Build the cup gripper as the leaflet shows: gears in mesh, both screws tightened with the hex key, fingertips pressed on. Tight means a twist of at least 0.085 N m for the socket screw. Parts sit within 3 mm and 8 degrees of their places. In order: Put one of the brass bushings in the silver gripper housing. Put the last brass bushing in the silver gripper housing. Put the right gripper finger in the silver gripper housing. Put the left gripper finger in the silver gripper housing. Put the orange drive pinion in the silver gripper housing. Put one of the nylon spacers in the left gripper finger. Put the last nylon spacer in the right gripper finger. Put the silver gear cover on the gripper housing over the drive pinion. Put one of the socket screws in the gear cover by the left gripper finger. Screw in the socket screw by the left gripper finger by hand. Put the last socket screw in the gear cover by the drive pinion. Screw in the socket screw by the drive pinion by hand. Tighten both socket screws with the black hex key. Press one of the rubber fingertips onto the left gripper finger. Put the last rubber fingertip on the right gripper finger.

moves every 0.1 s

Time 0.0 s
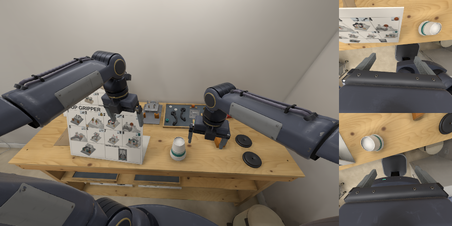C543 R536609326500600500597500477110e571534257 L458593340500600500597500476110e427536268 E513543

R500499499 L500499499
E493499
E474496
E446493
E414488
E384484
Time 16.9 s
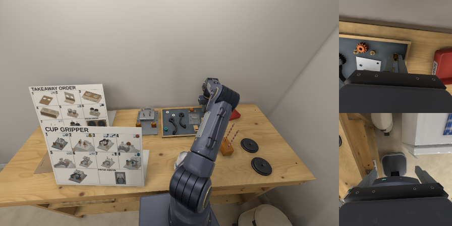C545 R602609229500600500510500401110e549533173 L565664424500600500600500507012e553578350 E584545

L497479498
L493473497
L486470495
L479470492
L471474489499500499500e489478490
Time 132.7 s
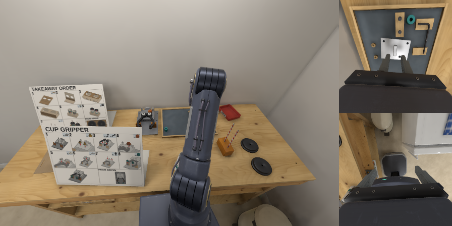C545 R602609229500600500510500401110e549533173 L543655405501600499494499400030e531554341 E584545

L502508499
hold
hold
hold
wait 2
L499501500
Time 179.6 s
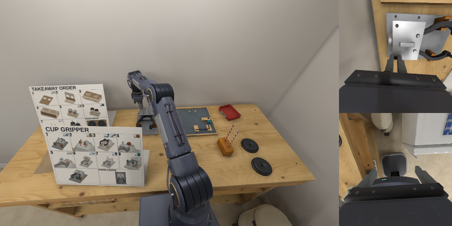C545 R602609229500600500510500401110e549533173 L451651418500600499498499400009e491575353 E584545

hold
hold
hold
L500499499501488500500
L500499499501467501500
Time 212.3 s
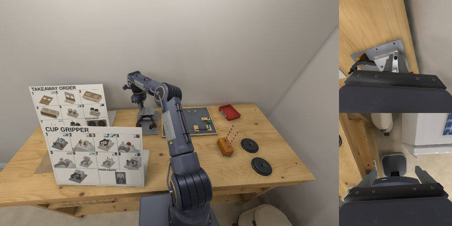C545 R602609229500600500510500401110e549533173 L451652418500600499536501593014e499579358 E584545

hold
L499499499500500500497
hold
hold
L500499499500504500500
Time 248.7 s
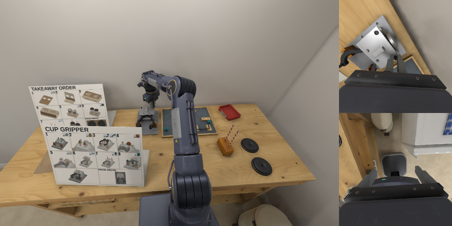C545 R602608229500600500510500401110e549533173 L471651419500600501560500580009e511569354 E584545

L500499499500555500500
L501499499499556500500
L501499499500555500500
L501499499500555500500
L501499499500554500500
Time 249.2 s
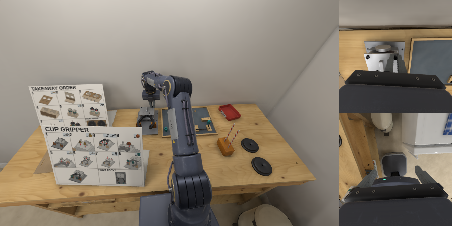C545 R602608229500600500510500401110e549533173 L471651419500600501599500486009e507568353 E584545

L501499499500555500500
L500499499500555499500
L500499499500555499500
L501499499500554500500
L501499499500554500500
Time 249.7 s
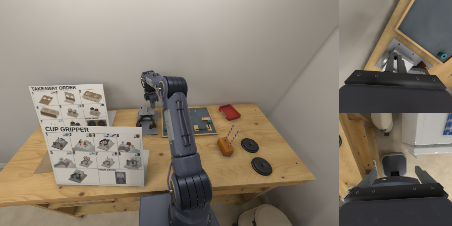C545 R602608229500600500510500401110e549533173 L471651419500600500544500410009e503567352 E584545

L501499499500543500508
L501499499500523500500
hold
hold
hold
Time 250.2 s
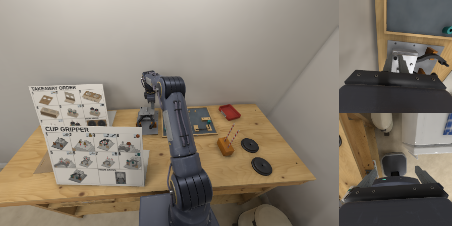C545 R602608229500600500510500401110e549533173 L472651419500600500506500400017e501567351 E584545

hold
L500499499500488500500
L500498499500467500500
L500498499500451500500
L499499499500447500500
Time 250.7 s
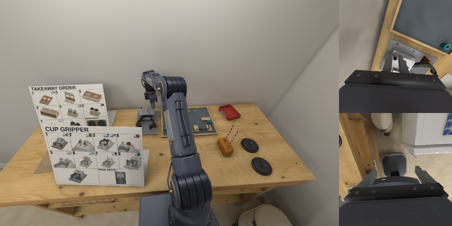C545 R602608229500600500510500401110e549533173 L472651419500600500543500410017e503567352 E584545

L499499498500445500500
L500499499501445500500
L500499499501446500500
L500500499500446499500
L500500499500446499500
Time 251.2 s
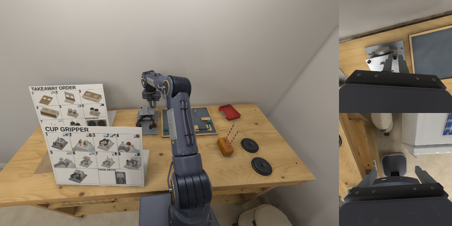C545 R602608229500600500510500401110e549533173 L471651419500600500599500485017e506568353 E584545

L500500499500446500500
L499500499500445500500
L499500499500446500500
L499499499500445500500
L500499499500446500500
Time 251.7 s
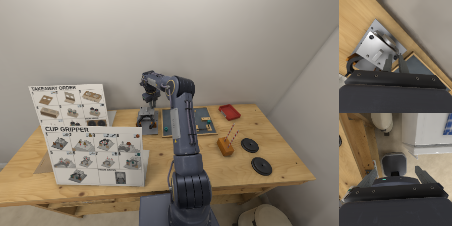C545 R602608229500600500510500401110e549533173 L471651419500600501575500566017e510569354 E584545

L499499499500457500500
L500499499500477500500
hold
hold
hold
L499499499500500500497
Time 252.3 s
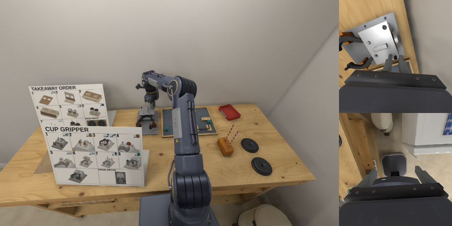C545 R602608229500600500510500401110e549533173 L471651419500600500536500593017e512570355 E584545

hold
hold
hold
hold
L500499499500500500497
hold
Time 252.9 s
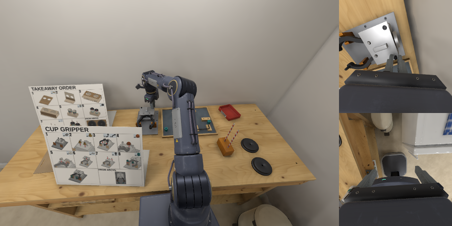C545 R602608229500600500510500401110e549533173 L471651419500600500536500593011e512570355 E584545

L500499499501500500497
hold
hold
L499499499500512500500
L499499499500532500500
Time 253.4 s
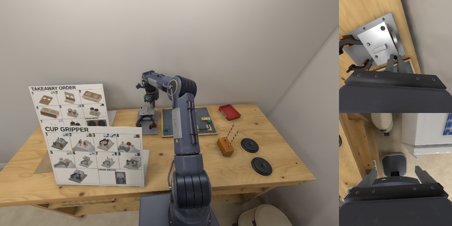C545 R602608229500600500510500401110e549533173 L471651419500600501546500589009e512570355 E584545

L499499499500547500500
L499499499499553500500e494500499
L500499499499555500500
L500498500500554500500
L500498500500555499500
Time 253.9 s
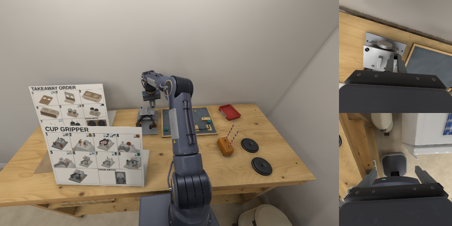C545 R602608229500600500510500401110e549533173 L471651419500600500597500524009e508569354 E584545

L500498500500554500500
L501498500500555500500
L501499500501554500500
L501499500500554499500
L501499500500555499500
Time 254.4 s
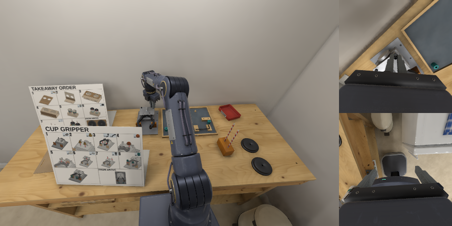C545 R602608229500600500510500401110e549533173 L471651419500600499569499427009e504568352 E584545

L501499499500555500500
L501499499501555500500
L501499499500543500508
L501499499500523499500
hold
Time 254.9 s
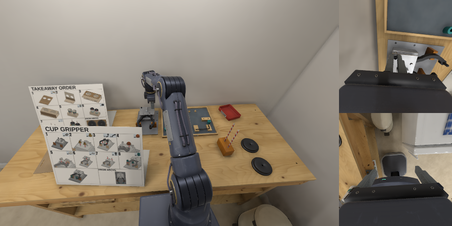C545 R602608229500600500510500401110e549533173 L471651419500600500506500400017e501567351 E584545

hold
hold
hold
L499499499500488500500
L500499499500468500500
L500499499500452500500
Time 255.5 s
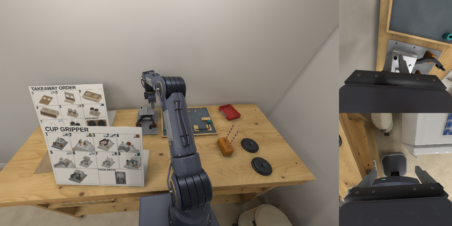C545 R602608229500600500510500401110e549533173 L471651419500600500525500403017e502567351 E584545

L501499499500445500500
L500499499500445500500
L500499499500446500500
L500499498500445500500
L500499498500446500500
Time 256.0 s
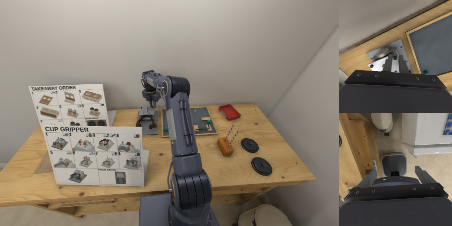C545 R602608229500600500510500401110e549533173 L472651419500600500594500466017e506568353 E584545

L499499499500445500500
L499500499501446500500
L499500499501445500500
L500499499500446500500
L499499499500446500500
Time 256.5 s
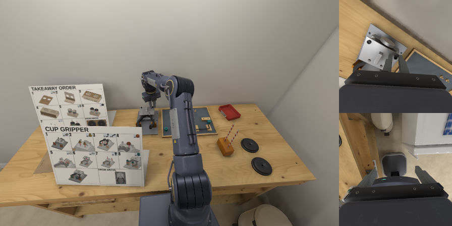C545 R602608229500600500510500401110e549533173 L471651419500600500581500558017e509569354 E584545

L500499499500446500500
L499499499501456500500
L500499499500477500500
hold
hold
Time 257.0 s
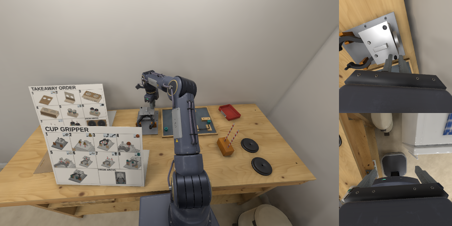C545 R602608229500600500510500401110e549533173 L471651419500600500536500593017e512570355 E584545

hold
L499500499501500500497
hold
L500499499
hold
L500499499500500500497
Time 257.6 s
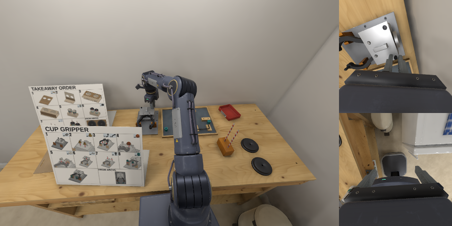C545 R602608229500600500510500401110e549533173 L471651419500600501535499594014e512570355 E584545

hold
L499499499500500500497
hold
L499499499500500500497
hold
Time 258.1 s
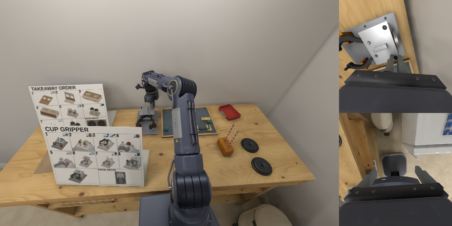C545 R602608229500600500510500401110e549533173 L471651419500600501535500594009e512570355 E584545

L499499499500512500500
L499499499500532500500
L499499499500548500500
L499499499500554500500
L499499499500556500500
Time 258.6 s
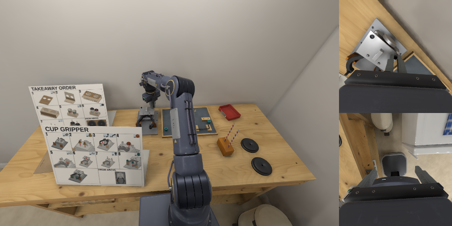C545 R602608229500600500510500401110e549533173 L471651419500600500574500567009e509569354 E584545

L500499499500555500500e495500499
L500499499500555500500
L500499499500555500500
L501499499500555500500
L501499499500555500500
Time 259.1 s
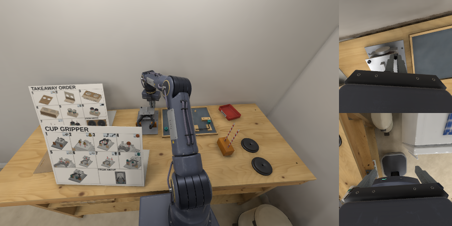C545 R602608229500600500510500401110e549533173 L471651419500600500594500467009e506568353 E584545

L501499499500554500500
L501499499500555500500
L501499498500555500500
L502499498499555500500
L502499498499543500508
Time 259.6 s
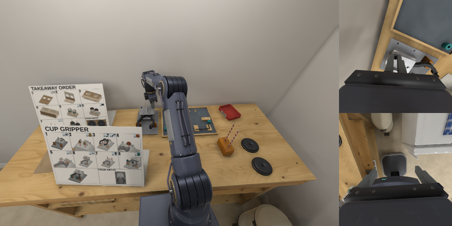C545 R602608229500600500510500401110e549533173 L471651419499600500526500403009e503567351 E584545

L502499498500522499500
hold
hold
hold
hold
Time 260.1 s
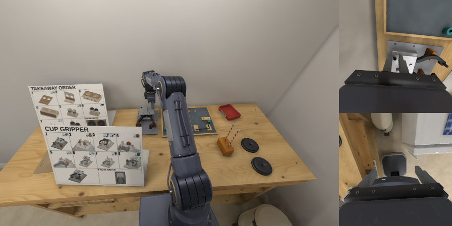C545 R602608229500600500510500401110e549533173 L472651419500600500507500400017e502566351 E584545

L499499499500488500500
L499499498500468500500
L500499498500452500500
L500499499500446500500
L500499499500445500500
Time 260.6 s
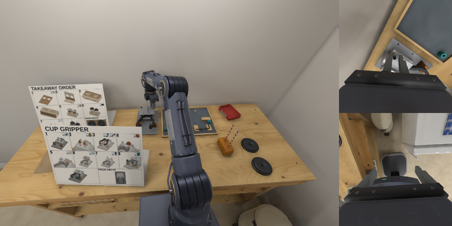C545 R602608229500600500510500401110e549533173 L472651419500600500560500420017e504567352 E584545

L500499499500445500500
L500499499500444500500
L500499499500446500500
L500499499501446500500
L499500499501446500500
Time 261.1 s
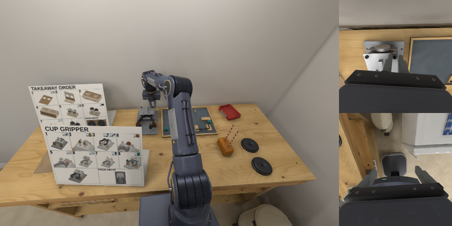C545 R602608229500600500510500401110e549533173 L472650419500600500600500505017e508568353 E584545

L499499499500446500500
L499499500500445499500
L500499500501446500500
L499500499501446500500
L500499499500457500500
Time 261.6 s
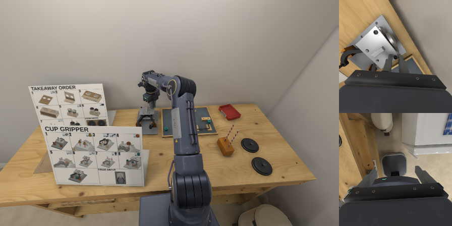C545 R602608229500600500510500401110e549533173 L471651419500600501554500584017e512569355 E584545

L500499499500477500500
hold
hold
hold
L499499499500501499497
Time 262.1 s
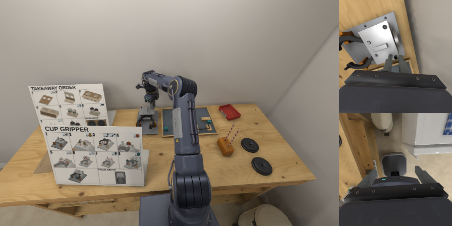C545 R602608229500600500510500401110e549533173 L471651419500600500535500594017e512570355 E584545

hold
L499499499500500500500
hold
hold
L500499499500500500497
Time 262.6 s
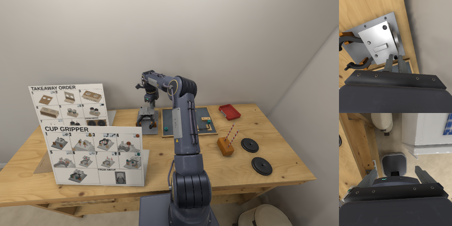C545 R602608229500600500510500401110e549533173 L471651419500600500536500593011e512570355 E584545

hold
L500500499500500500497
hold
hold
L499500499500512500500
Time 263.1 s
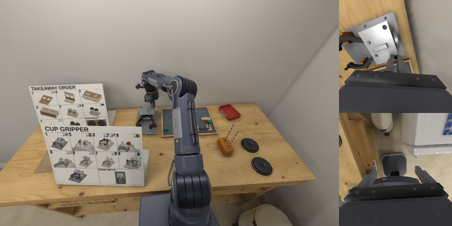C545 R602608229500600500510500401110e549533173 L471651419500600500536500593009e512570355 E584545

L499500499500532500500
L499500499500548500500
L499500499500554500500
L500499499500555500500
L500499499500555500500
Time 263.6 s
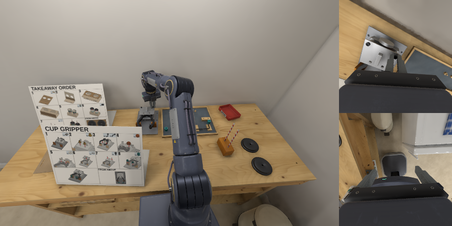C545 R602608229500600500510500401110e549533173 L471651419500600500594500534009e509569354 E584545

L500499499500555500500
L500499500499556500500
L500499500499555500500
L500499500500555500500
L501499500501555500500
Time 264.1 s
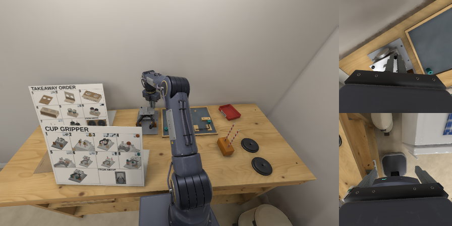C545 R602608229500600500510500401110e549533173 L471651419499600499581500441009e505568353 E584545

L501499499500555500500
L502499499500555500500
L502499499500554500500
L502499499500543500508
L502499499499523499500
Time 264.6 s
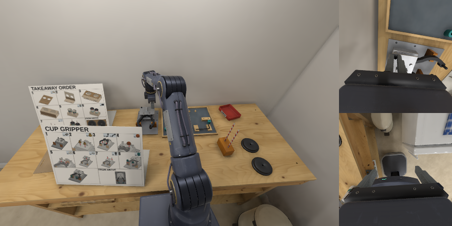C545 R602608229500600500510500401110e549533173 L471651419498600500509501400009e502566351 E584545

L502499498500507499500
hold
hold
hold
L499499500500488500500
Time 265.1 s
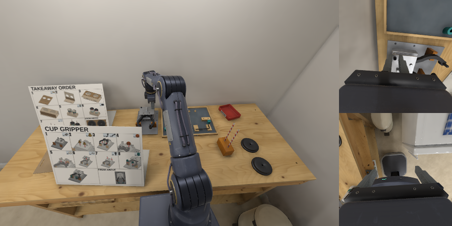C545 R602608229500600500510500401110e549533173 L472651419499600500508501400017e502566350 E584545

L499499499500468500500
L500499499500452500500
L500499499500445500500
L499499500501445500500
L499499499501445499500
